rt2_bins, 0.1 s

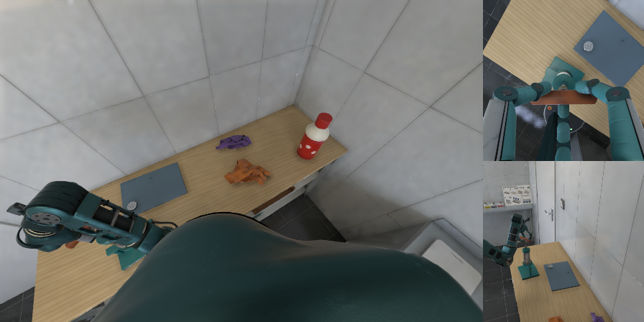R 335 393 314, 21 22 -95, 31 -94 -15, 35, tips 0 -30 150, 26 15 151, -16 9 150. Base. Camera 97 -22 826, 52 -18 -84, -32 -95 0

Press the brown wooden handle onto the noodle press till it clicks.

0 128 128 124 126 131 128 220 128 128 128 128 128 128 128 128 128 128 128 128
